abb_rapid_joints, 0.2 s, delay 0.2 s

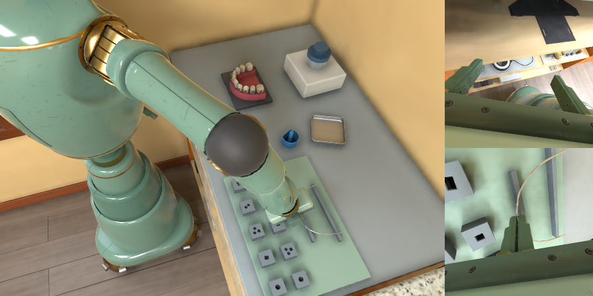R joints 41 105 -108 102 -1 -13 34, 170 -641 926, 35 -23 -91, 76 -50 42, 1. L joints -11 21 -36 96 -143 38 -54, 267 32 804, 32 -69 -65, -86 -50 11, 110. Torso joints 465. Base. Camera -229 -713 1787, 42 36 -83, 64 -77 -1
T_ROB_R: MoveAbsJ [41.1,105.1,-107.6,101.9,-1.3,-12.7,33.9], vmax, fine, tool0;
T_ROB_R: g_MoveTo 1.5;
T_ROB_L: MoveAbsJ [-11.3,20.9,-36.4,96.5,-142.7,38.2,-53.8], vmax, fine, tool0;
T_ROB_L: g_MoveTo 110.0;
Set_torso [464.7];
Set_base [0.0,0.0,0.0];

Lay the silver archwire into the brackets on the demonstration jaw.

T_ROB_R: MoveAbsJ [36.4,107.5,-102.5,104.0,1.5,-12.0,31.5], vmax, fine, tool0;
T_ROB_R: g_MoveTo 0.0;
